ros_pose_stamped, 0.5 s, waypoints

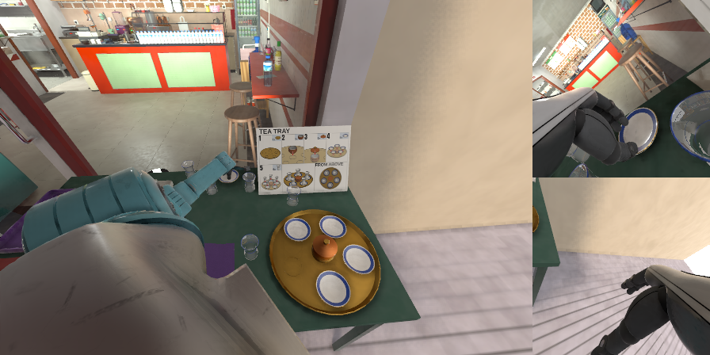R 383 -277 211, 0 0 -100, 100 0 0, 96, tips 15 -12 123, 21 106 124, 4 106 125. L 374 727 68, 7 19 -98, -37 -91 -20, 29, tips 15 -25 124, 21 -69 125, 4 -69 125. Base. Head 52 42. Camera 85 66 673, 46 59 -67, 79 -62 0
right_pose: {position: {x: 0.3829, y: -0.2767, z: 0.2107}, orientation: {x: 0.707, y: 0.707, z: 0.000, w: 0.000}}
right_gripper: {position: 0.0960}
right_thumb: {thumb_x: 0.0150, thumb_y: -0.0119, thumb_z: 0.1231}
right_index: {index_x: 0.0212, index_y: 0.1056, index_z: 0.1243}
right_middle: {middle_x: 0.0040, middle_y: 0.1061, middle_z: 0.1253}
left_pose: {position: {x: 0.3736, y: 0.7270, z: 0.0681}, orientation: {x: -0.977, y: 0.189, z: -0.017, w: 0.100}}
left_gripper: {position: 0.0295}
left_thumb: {thumb_x: 0.0150, thumb_y: -0.0245, thumb_z: 0.1240}
left_index: {index_x: 0.0212, index_y: -0.0688, index_z: 0.1255}
left_middle: {middle_x: 0.0037, middle_y: -0.0692, middle_z: 0.1253}
base: {forward: 0.0000, left: 0.0000, turn_left: 0.000}
head: {pan: 0.908, tilt: 0.733}

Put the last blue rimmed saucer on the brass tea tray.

left_pose: {position: {x: 0.3751, y: 0.7281, z: 0.0192}, orientation: {x: -0.976, y: 0.190, z: -0.018, w: 0.102}}
left_gripper: {position: 0.0297}
left_thumb: {thumb_x: 0.0153, thumb_y: -0.0249, thumb_z: 0.1241}
left_index: {index_x: 0.0211, index_y: -0.0690, index_z: 0.1254}
